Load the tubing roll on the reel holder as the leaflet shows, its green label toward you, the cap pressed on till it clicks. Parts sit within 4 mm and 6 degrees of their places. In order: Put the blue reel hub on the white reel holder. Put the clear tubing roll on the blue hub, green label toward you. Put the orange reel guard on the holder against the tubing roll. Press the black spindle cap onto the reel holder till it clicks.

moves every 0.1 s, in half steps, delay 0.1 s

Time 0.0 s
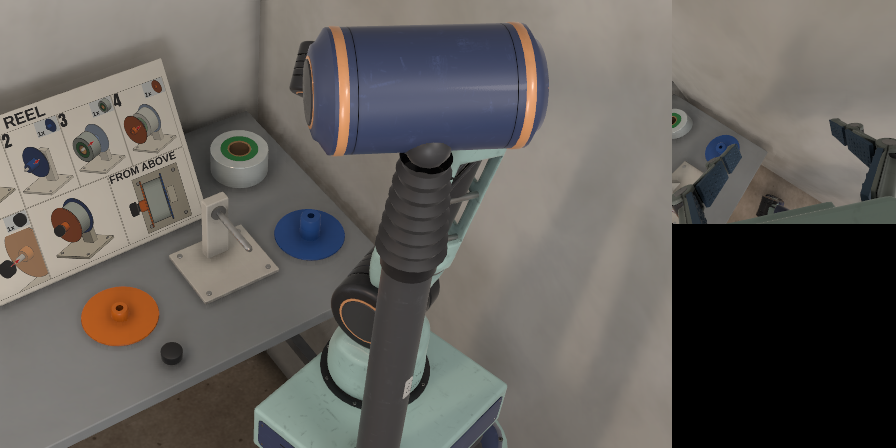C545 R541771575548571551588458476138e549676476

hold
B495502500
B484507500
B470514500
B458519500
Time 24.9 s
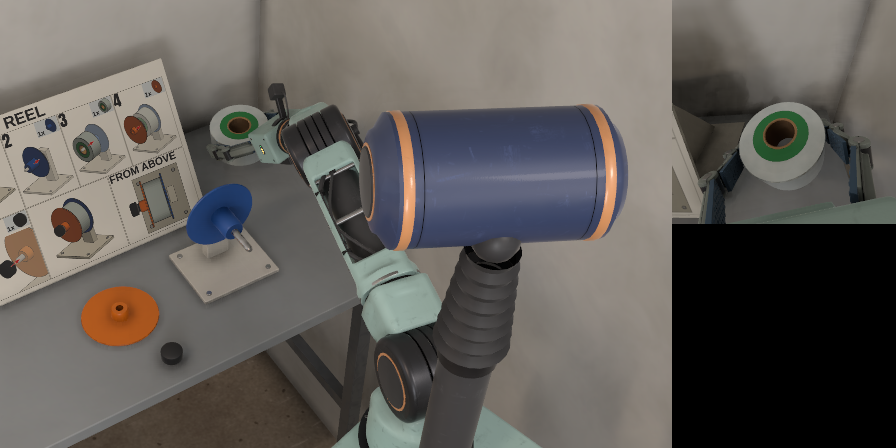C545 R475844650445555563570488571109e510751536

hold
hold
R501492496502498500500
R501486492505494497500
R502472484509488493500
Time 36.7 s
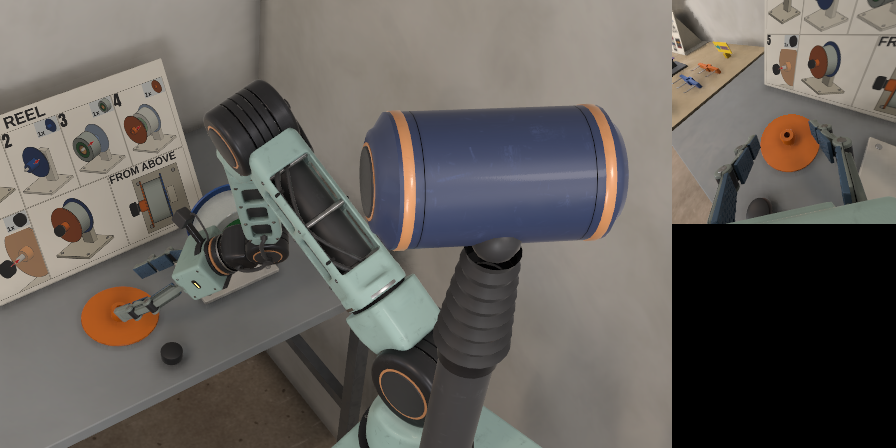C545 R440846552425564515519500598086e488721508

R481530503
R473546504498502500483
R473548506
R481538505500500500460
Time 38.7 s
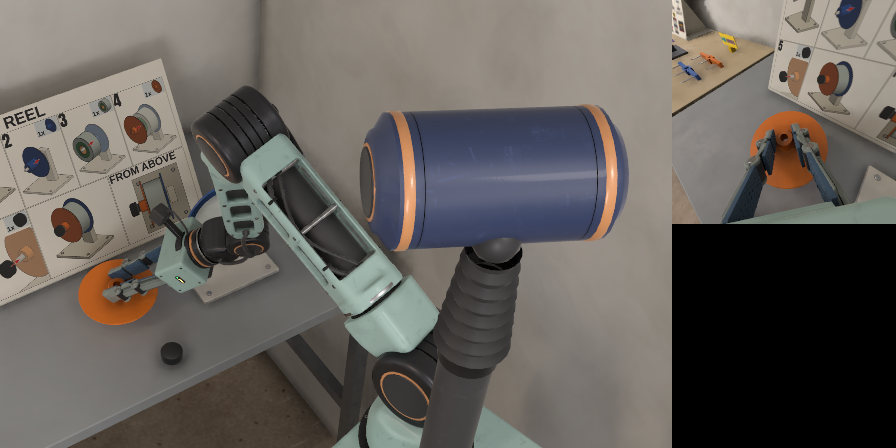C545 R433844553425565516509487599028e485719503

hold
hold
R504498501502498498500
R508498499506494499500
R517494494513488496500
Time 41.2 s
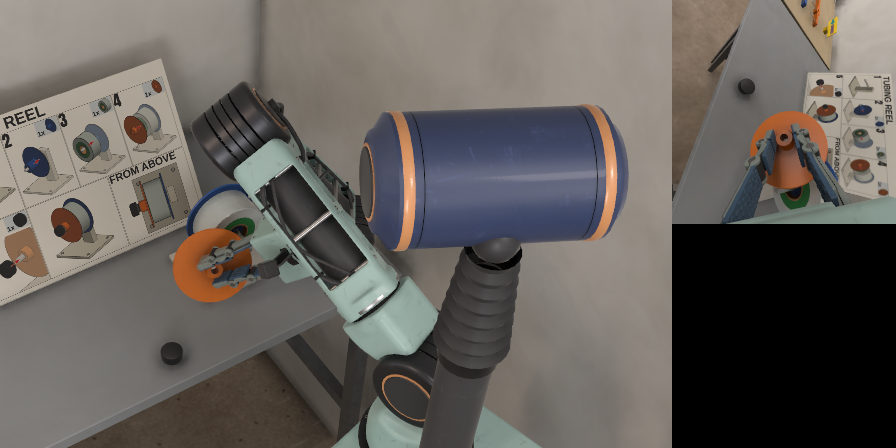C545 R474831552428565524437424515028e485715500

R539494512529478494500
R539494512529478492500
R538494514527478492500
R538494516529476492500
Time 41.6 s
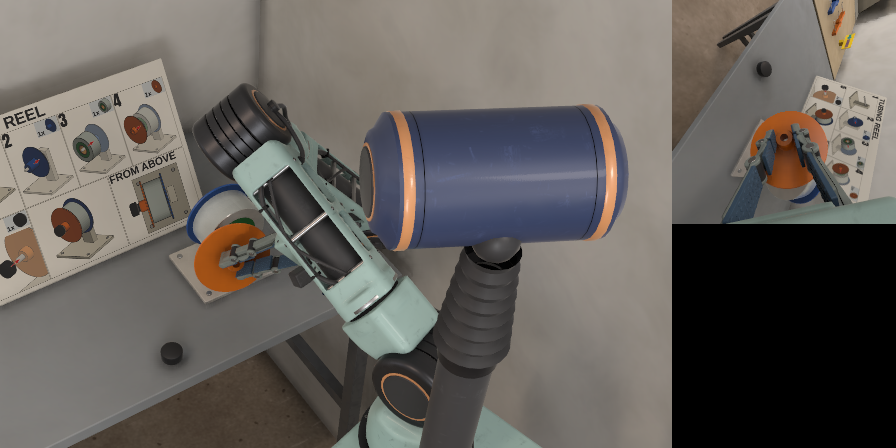C545 R483830555428564526432428487028e485719503

R536496518527476494500
R534498517525480494500
R530498517523482495500
R519498511517488496500e500518514
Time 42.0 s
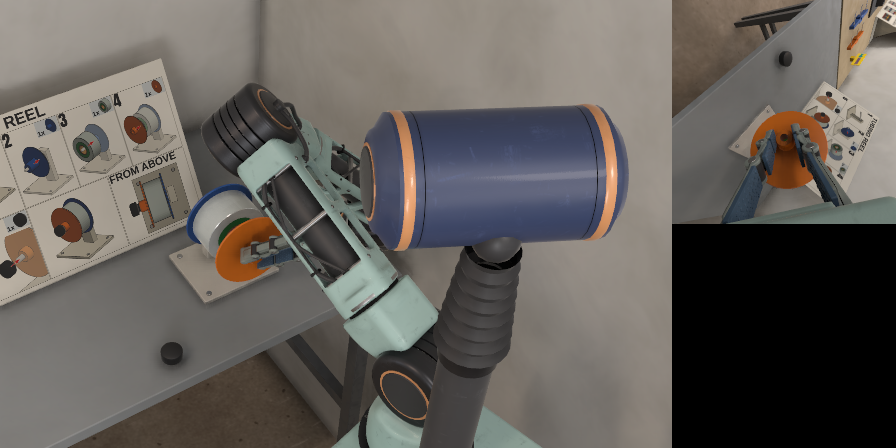C545 R491829558427563526432437462028e487723509

R509498505509494497500
R502500500
R502500500502500500500
hold
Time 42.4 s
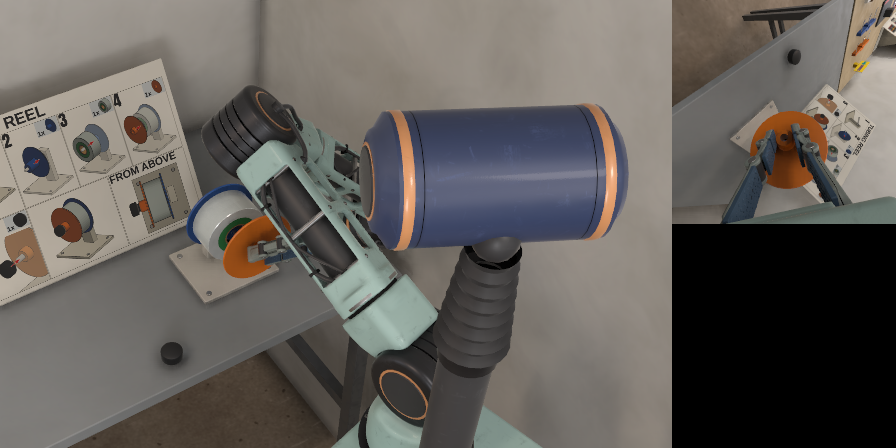C545 R493829559427562527433441455028e487725511

hold
hold
R498504500
R498510502
R497520504
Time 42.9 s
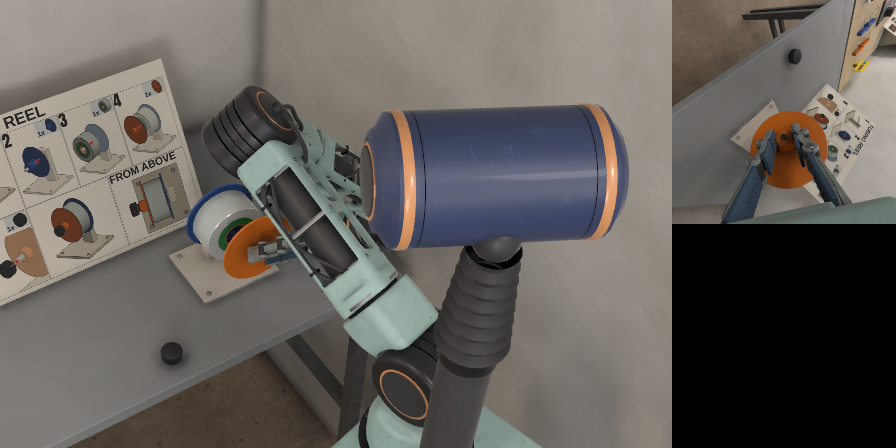C545 R493830559426562527433441455028e487726511

R495528505
R493526509
R490516511
R490506515500500500500
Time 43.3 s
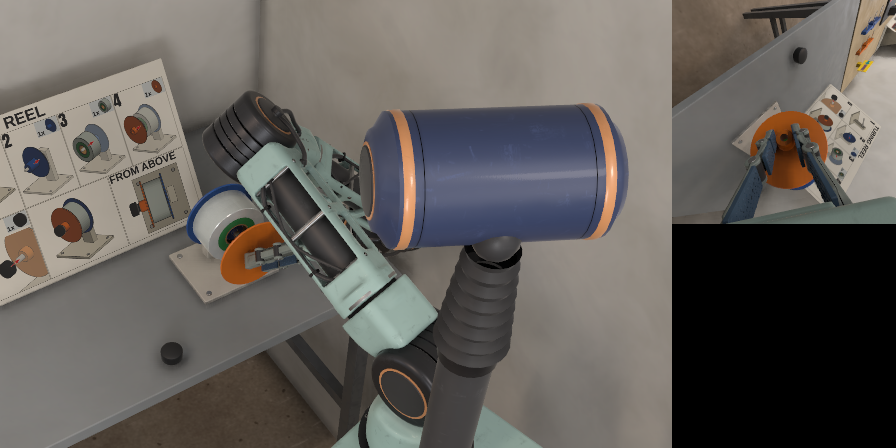C545 R491835561426562527433440455028e487730513

R490500515
R490500515
R490500513
R493500509
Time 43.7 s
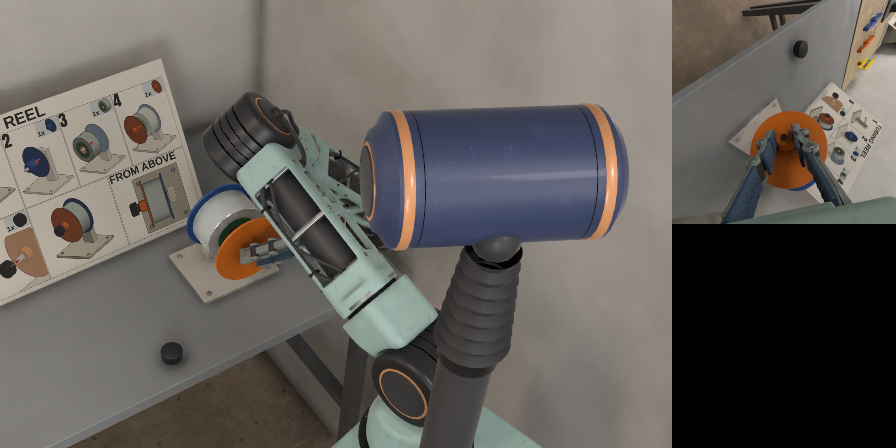C545 R489835564426562526433440455028e487730514

hold
hold
R500498500
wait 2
R497498504
R493498509
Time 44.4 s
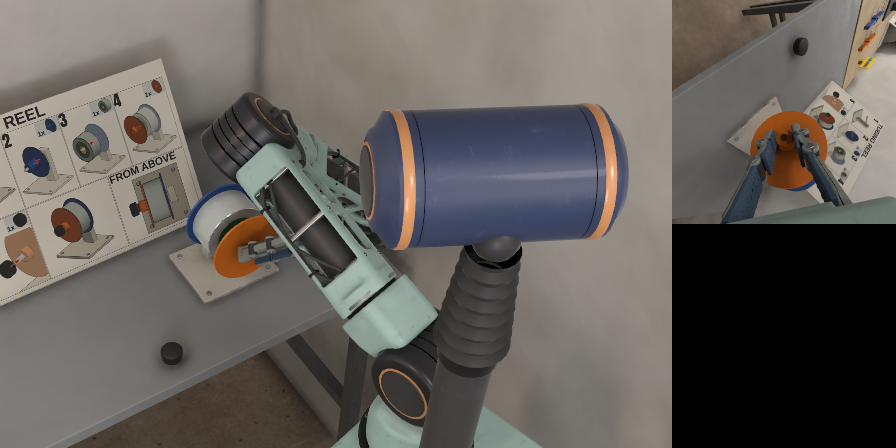C545 R488835565426562527433440455028e486730513

R485500520
R477500529e496508499
R480500527e494510499
R485500520
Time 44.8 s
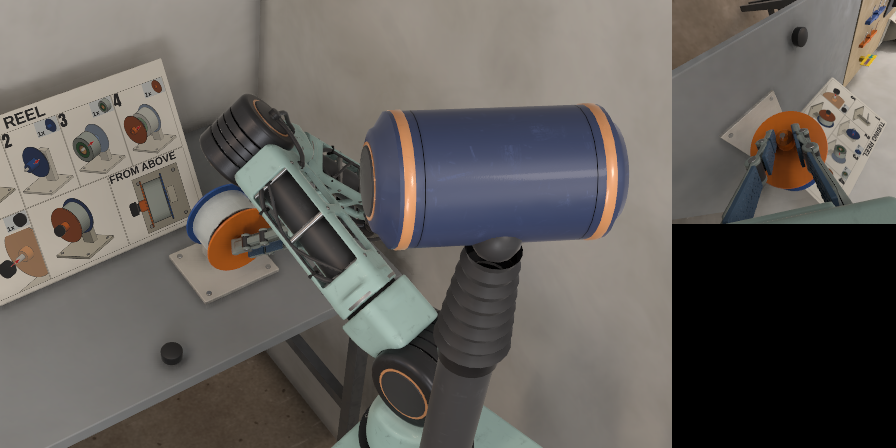C545 R485836570426562526434440455028e486731513

R490500513
hold
R495500503
R497500504
hold
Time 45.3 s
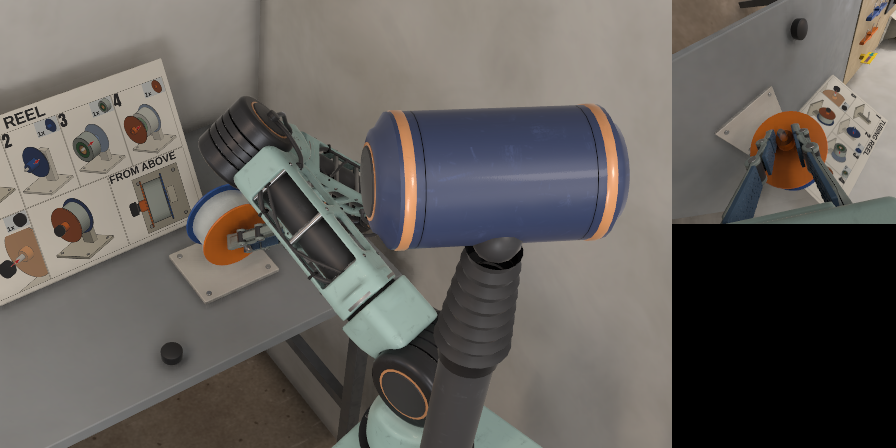C545 R484836572426562527434440455028e485732513

hold
R498500502498500500526
hold
hold
R500500500
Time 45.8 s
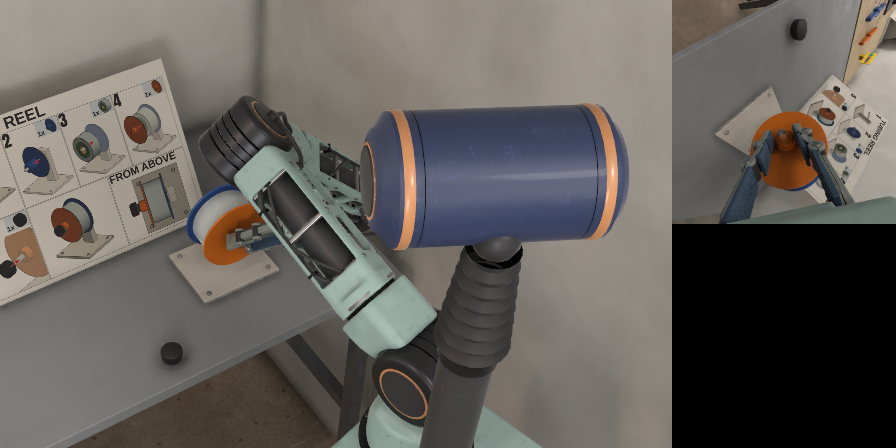C545 R483836572426562526434440455045e486732513

R505496497
R513492492498502500500
R525486480494506501500
R535484471490508502500
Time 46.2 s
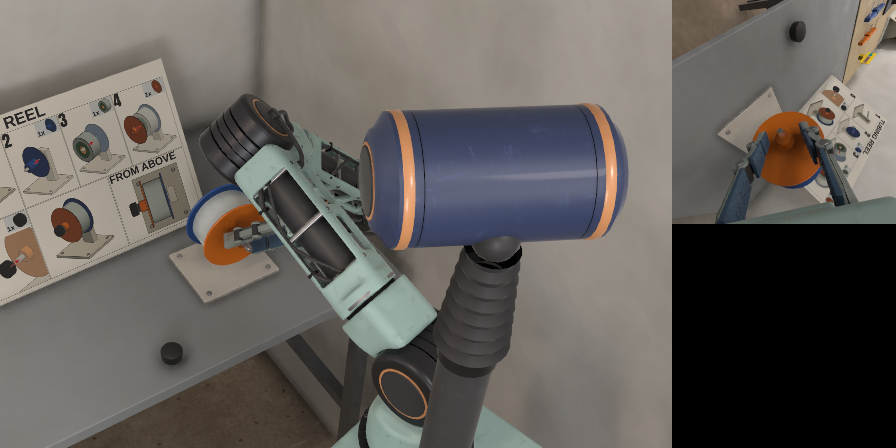C545 R485834571426562526433440456054e486731513

R529490470481514503500
R517496470473518504500
R504502470471520504500e500486490
R498506471471522504500
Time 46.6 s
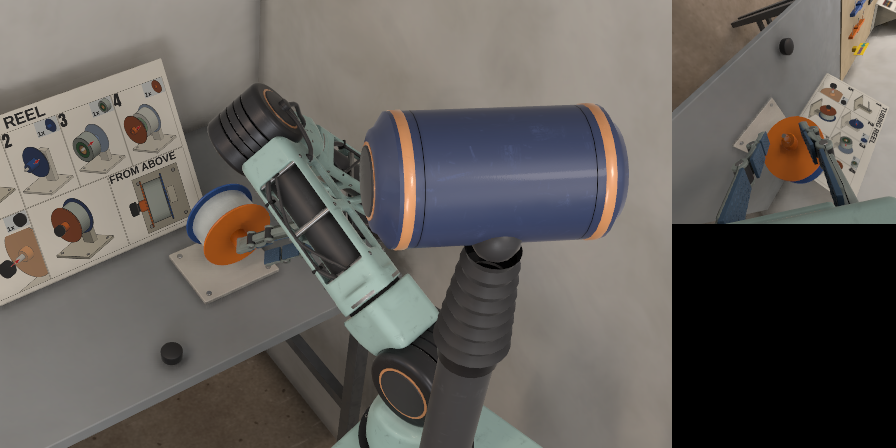C545 R490832564427564525431432474054e489726513

R492508473469522503500
R490510474469522503500
R485510476469522503500
R483510475469522505500
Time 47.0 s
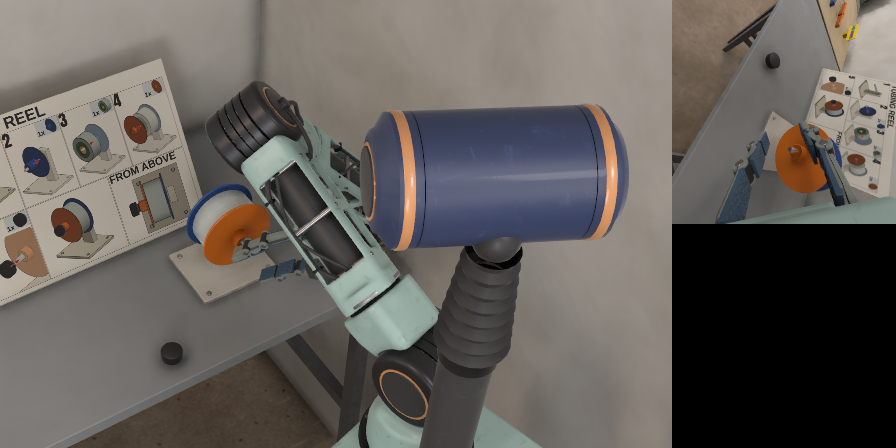C545 R489834558429567522432427503054e488723510

R483510475469522505500
R483510475471522504503
R481510477471520504500e494494489
R481510477469522503507
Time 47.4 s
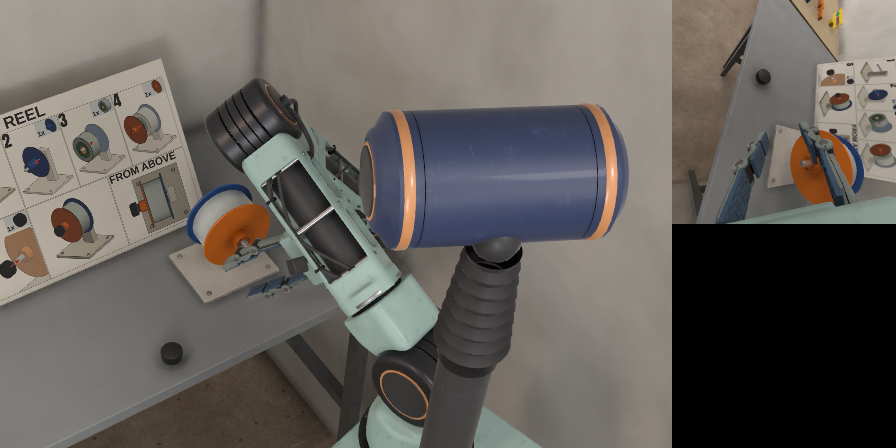C545 R485837553430569519437428530056e488720508

R481510479469522503500
R481508479471522504504
R481510479471522504500
R479510479469522505505
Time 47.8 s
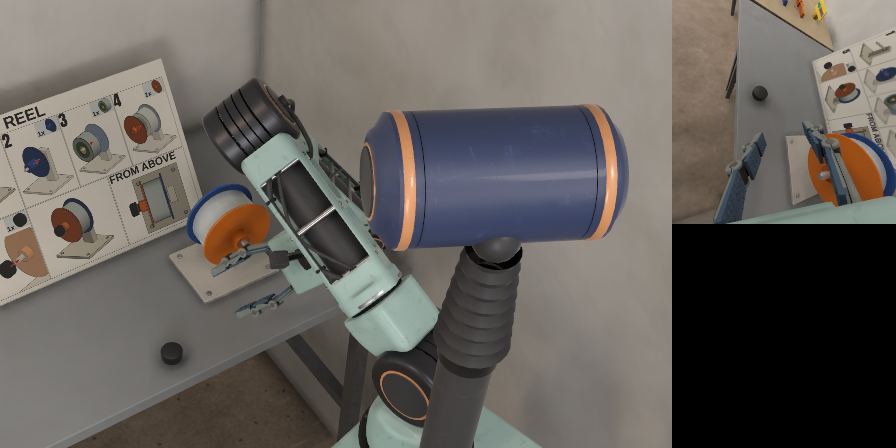C545 R480839548431570515447436556066e488719506

R479510479469522505500
R481510479471522504504
R481510479471522504500
R479512479469522503504
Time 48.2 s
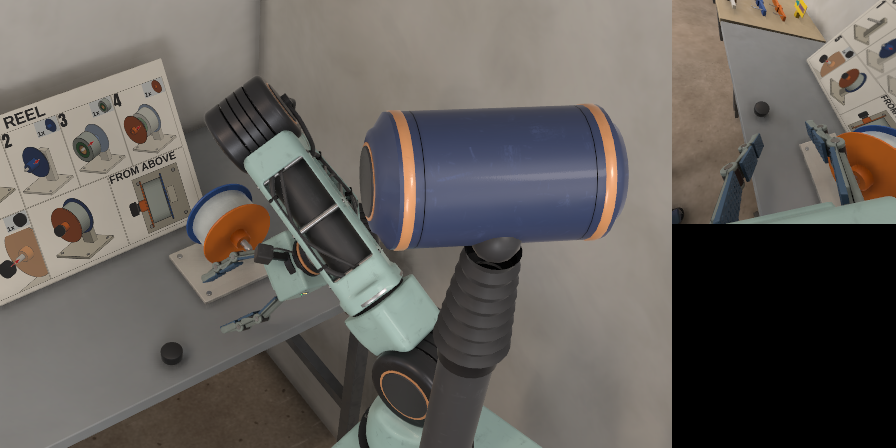C545 R476841543430570510461450577075e488718506

R481510481471522504500e496504499
R479510481471522506500
R479510479471522506500
R481512479469522503500
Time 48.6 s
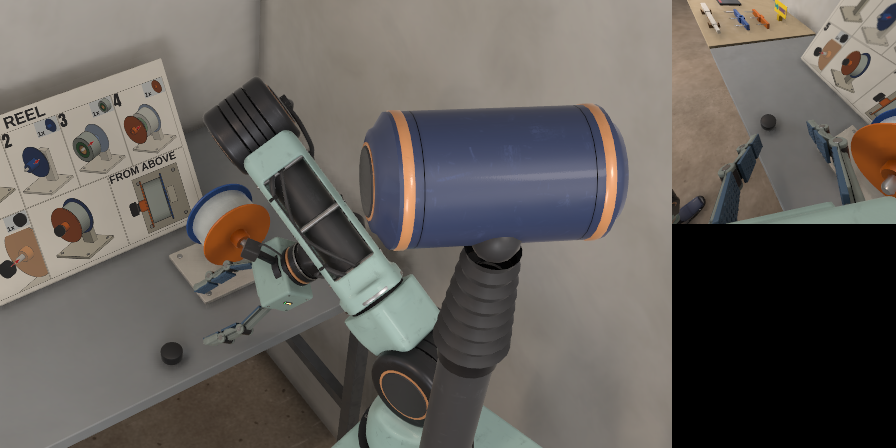C545 R471844539428569506477468592079e488718506

R481510479469522503500
R481510479471520504504
R483510481473520504500
R484510483475518504500
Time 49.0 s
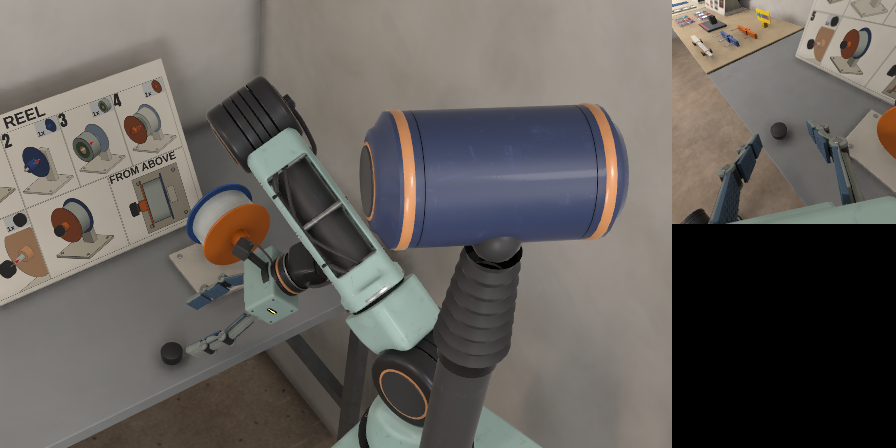C545 R467846535427568503494489599082e488719508

R490506488484512502497
R495502493492506501500
hold
R500500500
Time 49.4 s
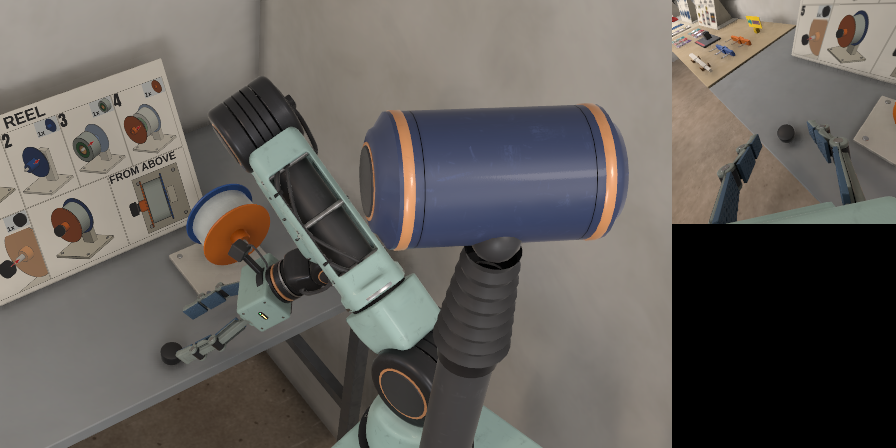C545 R465847532426567501502500600080e489720509

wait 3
R494506499500500500496
R488514500500500500485
R478530501
R470544499500500500493e475540502
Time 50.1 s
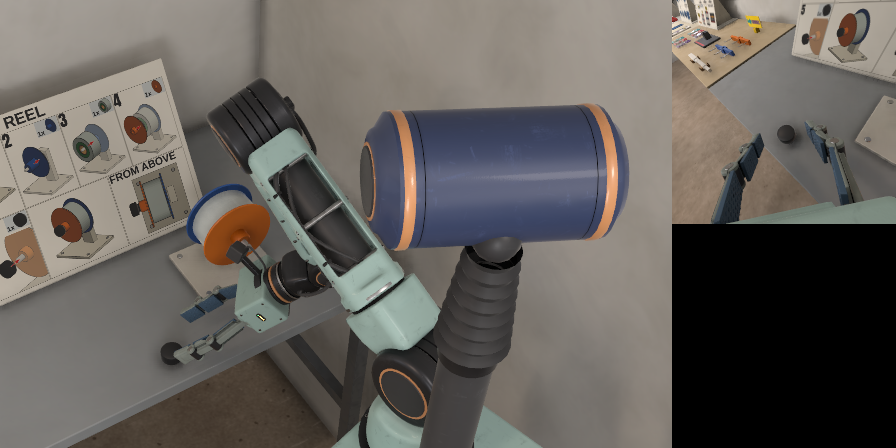C545 R463849532426567501502500600068e488721509

R472546498e475542502
R480538499500502500460e481534503
R488524500500502500460
R494512499500500500460
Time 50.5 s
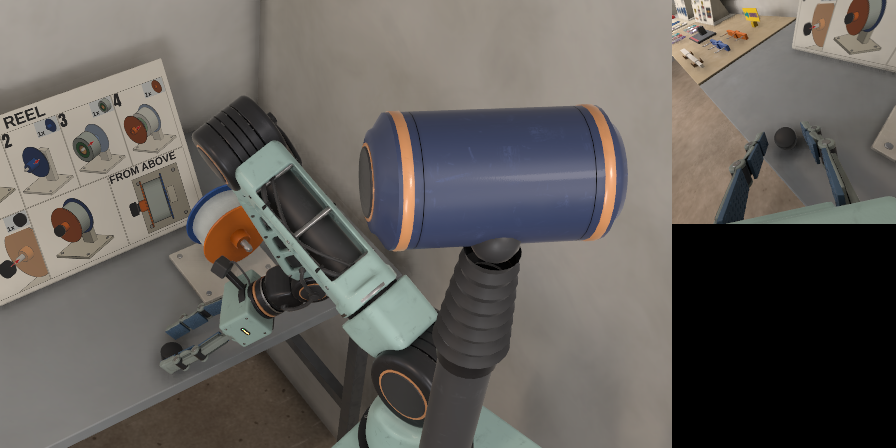C545 R458858532426567501502500600055e484730510

R498504500500500500460
R500502500500500500490
R500502500500500500490
R500500500500500500490
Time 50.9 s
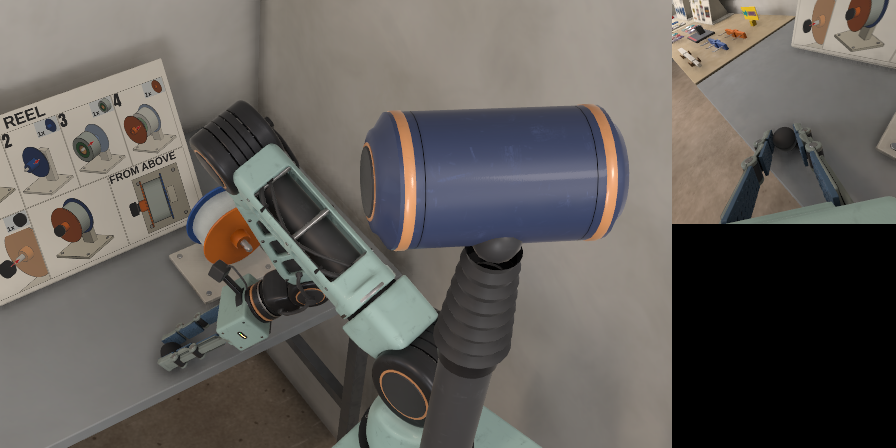C545 R457859532425567501502500600035e483731510

R500496500
R500488500502500498500
R500468500506496499500
R500450500510492498500
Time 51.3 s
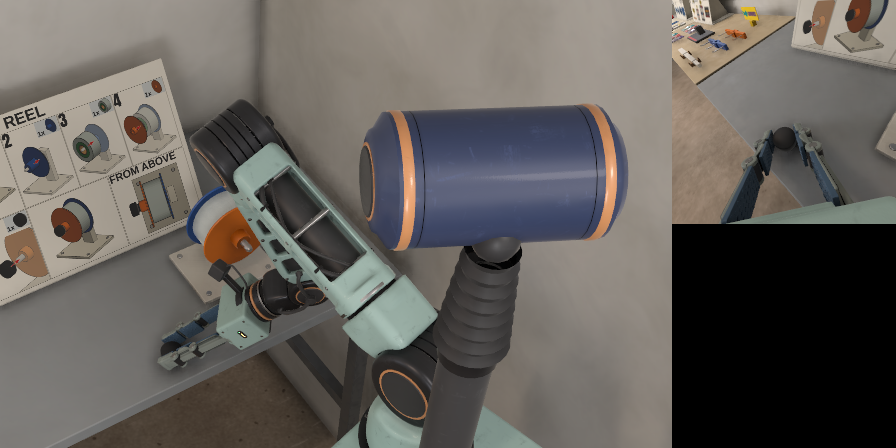C545 R457858532426567502502500600034e483730510

R502442500514488498500
R500444500516488498500
R500462500512490498500
R500480500506494499500
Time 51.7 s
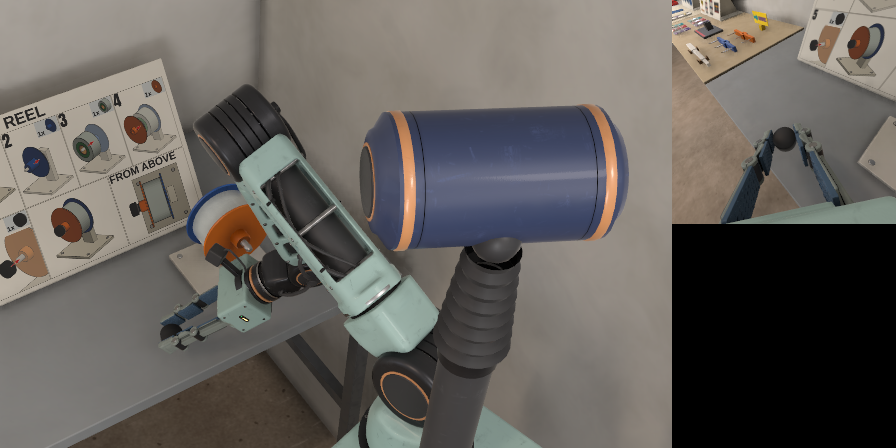C545 R457846532427568503495489599034e485718503

R500494502
hold
hold
hold
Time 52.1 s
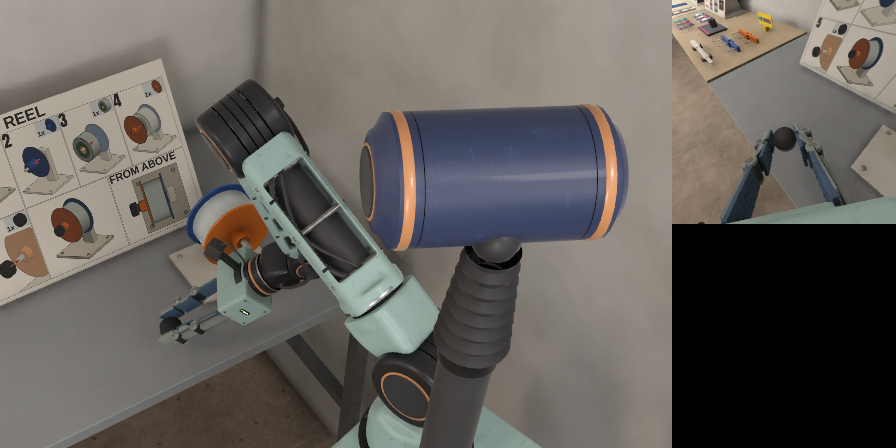C545 R457844533427568503492487599034e486716502

R502498500504498501500
R504496503506496499500
R509494507512490498500e492498489
R514490512521486497500e494496489
R518488515527482496500
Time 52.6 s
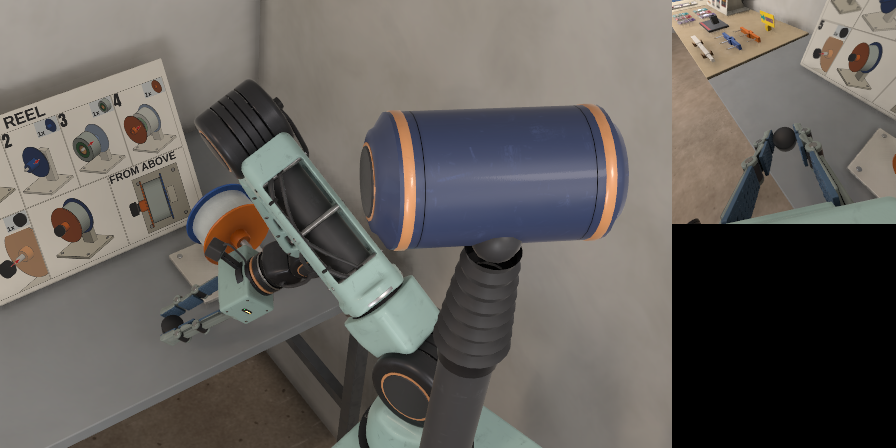C545 R458843533427569504488482598034e485716500

R522486517529480496500
R522488517529478494500
R522490517529480494500
R522490517529480496500
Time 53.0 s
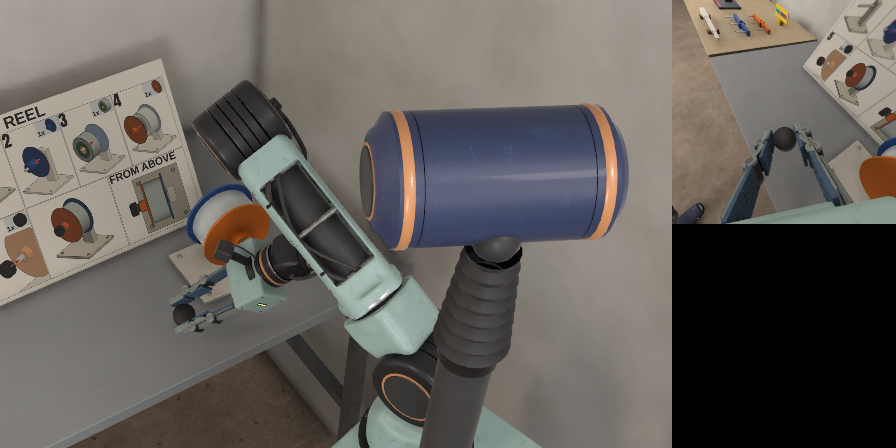C545 R463840537429570508473462589034e485714499

R523490520529480496500
R523490520527478494500
R522490517529478494500
R522490517529480496500
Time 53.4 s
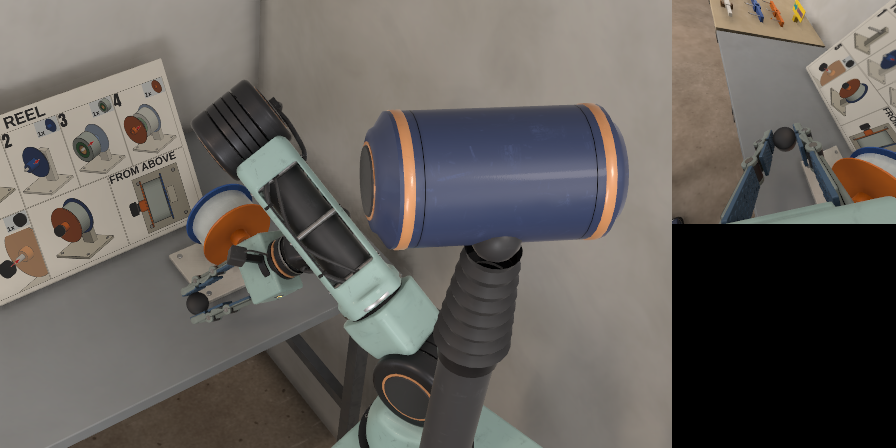C545 R468838541430571512458446573034e485714498

R522492517529480496500e492508499
R523492520529480496500
R521492519529480496500
R521490519529480496500
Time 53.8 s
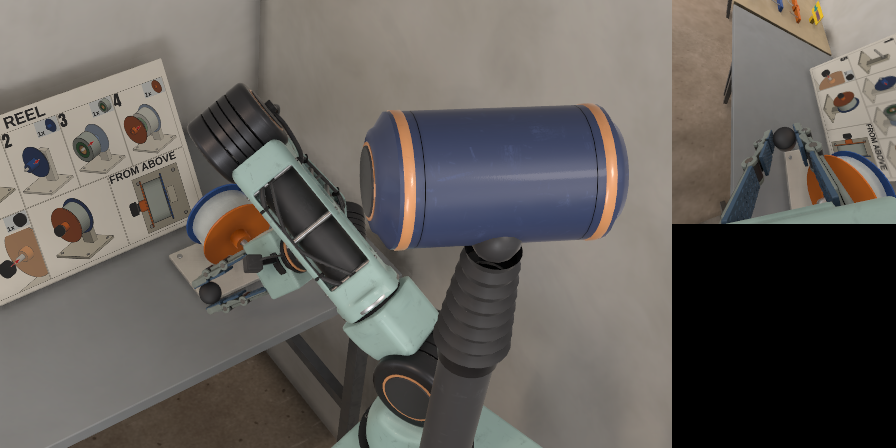C545 R472836545431570517446434552034e484715498

R523492520529480494500
R524492518529480494500
R524492518529480496500
R522492517529480496500
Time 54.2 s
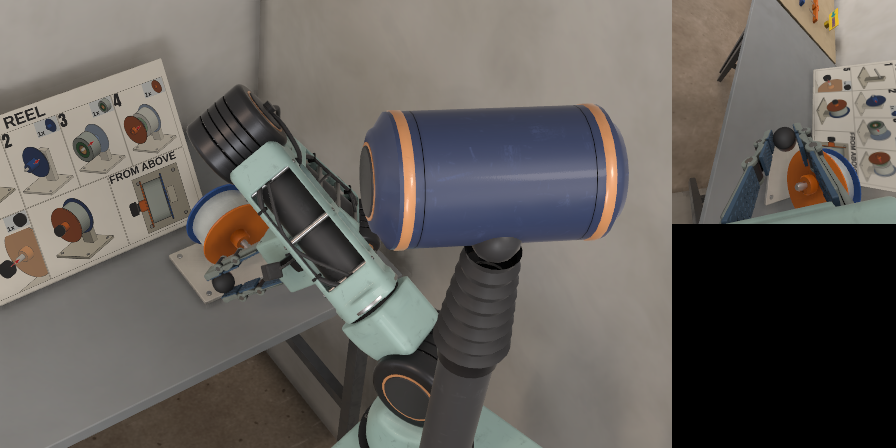C545 R478834549431569522437427528034e484717500

R521494519529478496500
R523494520529478494500e496520514
R524492518529480494500e498524514
R522492517529480496500
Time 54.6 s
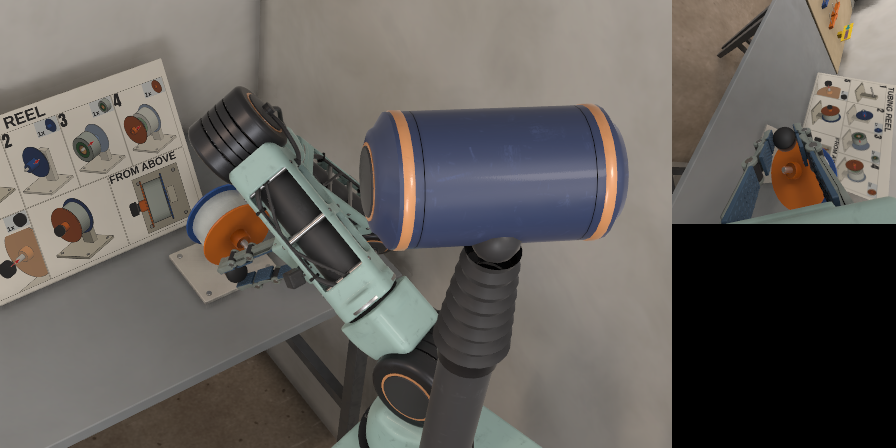C545 R483832553429566525432427500034e483720503

R522494517529480496500
R523494520529480496500
R524494518529480496500
R522496517527480496500
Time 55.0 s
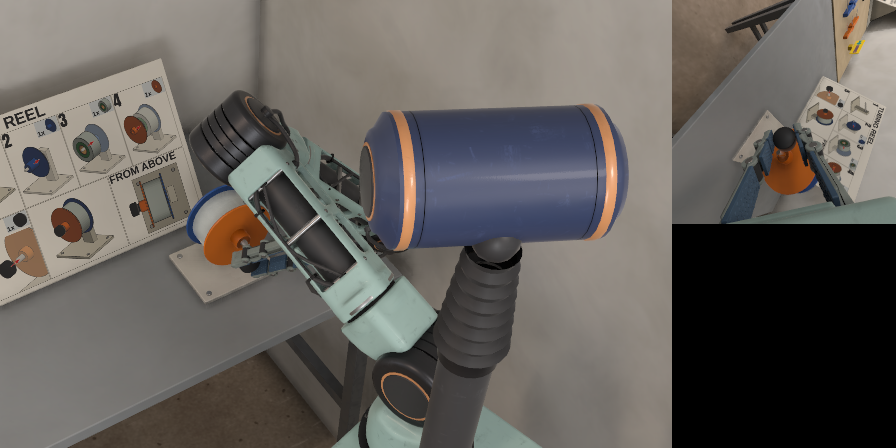C545 R488831556428563529431432474034e484724507

R520496515523484495500
R513498510514490498500
R505500505508494499500
R502500502
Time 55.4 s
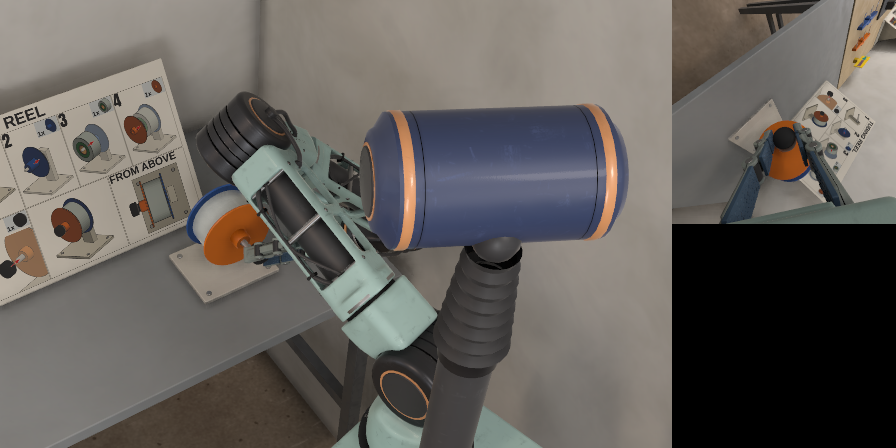C545 R492830559426560530433440455034e485728511

R502498500
hold
hold
hold
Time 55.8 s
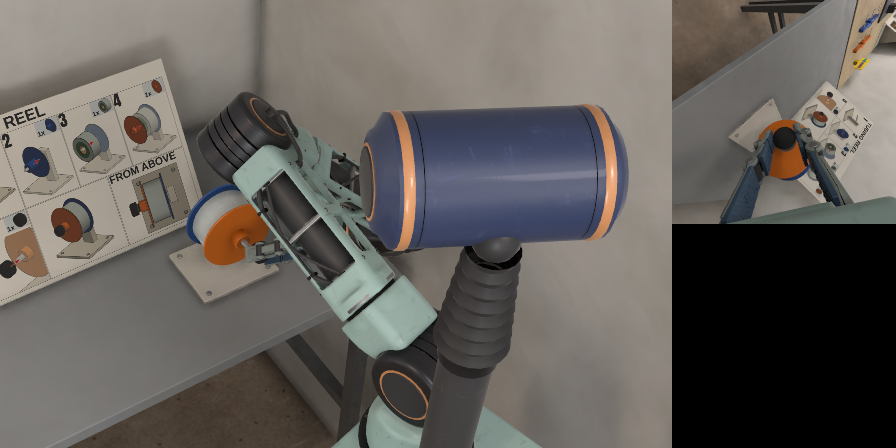C545 R492830560426560530434441453034e485728511

R500504500
R500510502
R497520504
R495526505e495528509
R493522509
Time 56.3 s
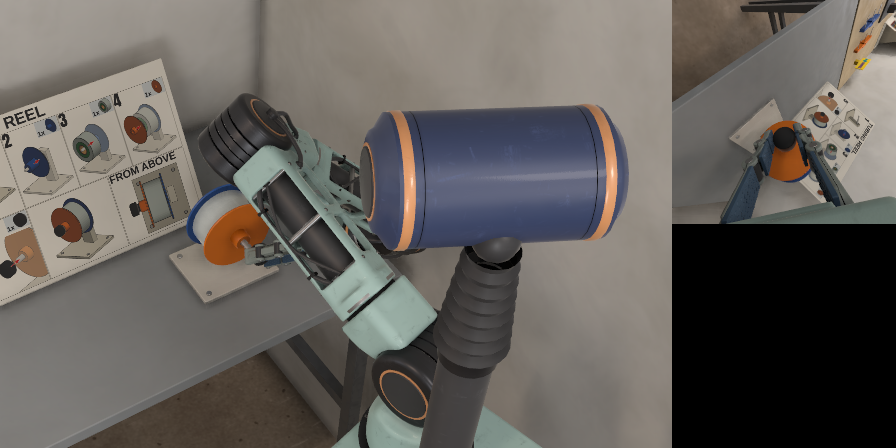C545 R492832560426560530434441453034e485730512

R490514513
R492506513
R492502515
R490500515
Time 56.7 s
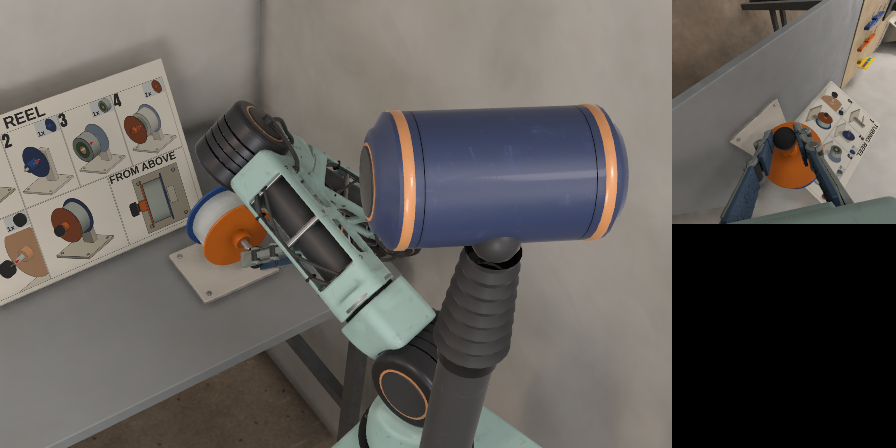C545 R490836562426560530434441454034e484734513

R490498513
R493498507
R497500504
hold
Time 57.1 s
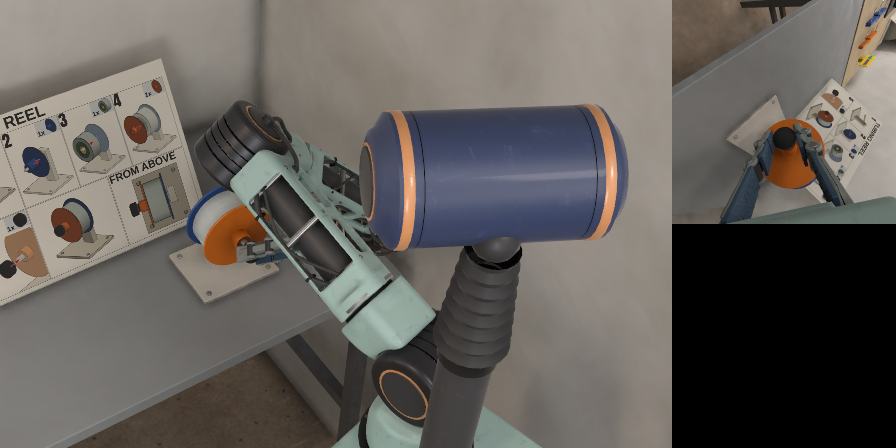C545 R488836565426560530434441454034e484733513

hold
hold
R498500502
R495500505
R492500511
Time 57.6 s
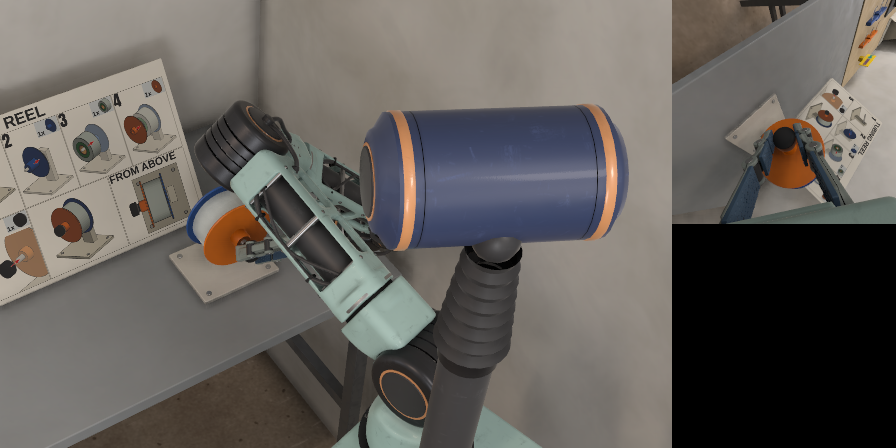C545 R488836566426560530434441453034e484733513

R490500515
R490500515
R487500518
R487500518
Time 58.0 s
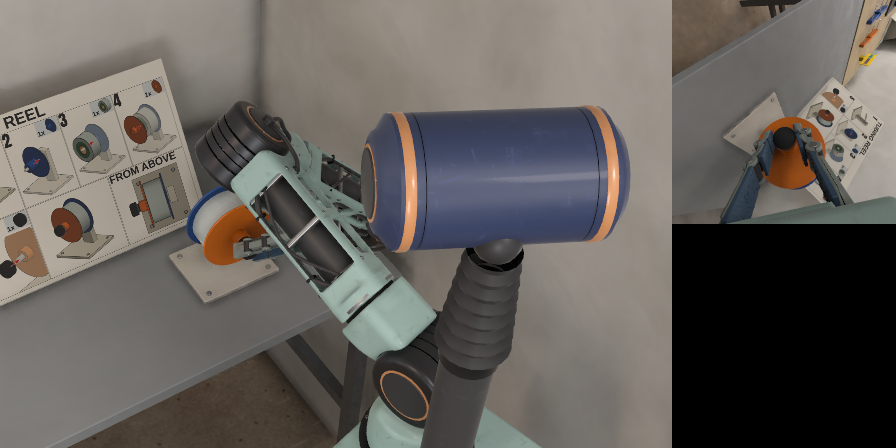C545 R487836567426560529434441454034e484733513

R487500518
hold
hold
R492500511
R497500506
